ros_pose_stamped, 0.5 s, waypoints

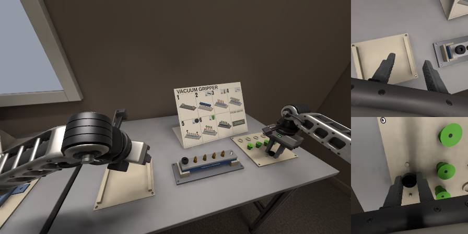R 460 -492 24, -1 0 -100, 96 27 -1, 26. L 398 78 136, 50 -16 -85, -30 -95 0, 54. Base. Camera 130 -10 433, 86 -10 -50, -11 -99 0
right_pose: {position: {x: 0.4602, y: -0.4920, z: 0.0240}, orientation: {x: -0.606, y: -0.795, z: 0.004, w: 0.002}}
right_gripper: {position: 0.0264}
left_pose: {position: {x: 0.3985, y: 0.0781, z: 0.1362}, orientation: {x: 0.951, y: -0.145, z: 0.272, w: 0.042}}
left_gripper: {position: 0.0544}
base: {forward: 0.0000, left: 0.0000, turn_left: 0.000}

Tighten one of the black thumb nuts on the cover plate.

right_pose: {position: {x: 0.4596, y: -0.4878, z: 0.0389}, orientation: {x: -0.592, y: -0.806, z: 0.004, w: 0.002}}
right_gripper: {position: 0.0003}
left_pose: {position: {x: 0.3999, y: 0.0717, z: 0.1342}, orientation: {x: 0.957, y: -0.109, z: 0.265, w: 0.041}}
left_gripper: {position: 0.0384}
base: {forward: -0.0003, left: 0.0000, turn_left: 0.000}
